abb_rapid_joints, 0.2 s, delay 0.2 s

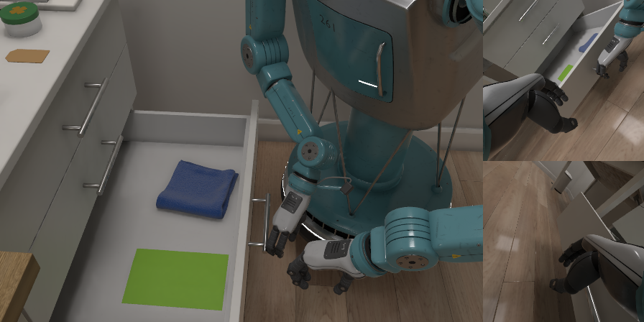R joints 27 4 -75 78 -42 -61 80, 379 54 324, 9 1 -100, 98 19 9, 39, tips 15 19 124, 21 74 125, 6 73 125. L joints 68 70 -81 117 66 -30 -14, 478 233 495, 0 0 -100, -49 87 0, 41, tips 15 -19 124, 21 -74 125, 4 -75 125. Torso joints 21. Camera 862 479 1227, -45 -54 -71, -76 65 -1
T_ROB_R: MoveAbsJ [27.5,3.9,-74.7,78.1,-41.5,-61.0,80.1], vmax, fine, tool0;
T_ROB_R: g_MoveTo 39.5;
T_ROB_R: Set_thumb [15.0,19.3,124.4];
T_ROB_R: Set_index [21.3,74.1,125.4];
T_ROB_R: Set_middle [5.6,73.5,125.2];
T_ROB_L: MoveAbsJ [68.2,69.7,-80.7,116.5,66.5,-29.7,-14.4], vmax, fine, tool0;
T_ROB_L: g_MoveTo 40.6;
T_ROB_L: Set_thumb [15.1,-18.8,124.3];
T_ROB_L: Set_index [21.2,-74.3,125.2];
T_ROB_L: Set_middle [4.2,-74.5,125.0];
Set_torso [21.3];

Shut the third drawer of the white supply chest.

T_ROB_R: MoveAbsJ [27.9,9.8,-69.5,81.3,-43.1,-60.4,84.2], vmax, fine, tool0;
T_ROB_R: g_MoveTo 40.5;
T_ROB_R: Set_thumb [15.1,18.6,124.1];
T_ROB_R: Set_index [21.3,74.2,125.5];
T_ROB_R: Set_middle [2.6,75.3,125.0];
T_ROB_L: MoveAbsJ [68.3,69.7,-80.7,116.6,66.4,-29.7,-14.3], vmax, fine, tool0;
T_ROB_L: g_MoveTo 40.9;
T_ROB_L: Set_thumb [15.4,-18.7,124.0];
T_ROB_L: Set_index [21.5,-74.2,125.2];
T_ROB_L: Set_middle [4.6,-74.6,124.8];
